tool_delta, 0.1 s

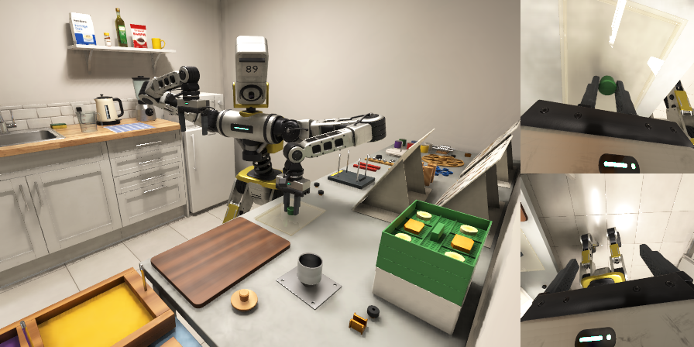R -265 224 1100, 0 100 0, -84 0 55, 110. L 111 457 870, 0 100 0, -75 0 66, 29. Base. Camera 486, 0 35 94, 100 0 0

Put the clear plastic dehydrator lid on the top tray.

R500500500 L500500490500500500472 B500500500
